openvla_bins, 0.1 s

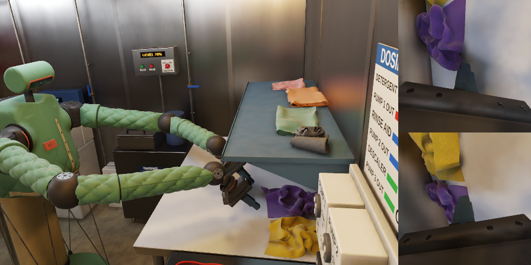R 215 276 1220, 77 61 19, -64 71 29, 0. L 218 206 1370, 69 73 -4, -60 60 54, 0. Base. Camera 1646, -8 -94 -34

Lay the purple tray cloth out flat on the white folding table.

132 128 128 128 128 128 0 133 128 128 128 128 128 0 128 128 128
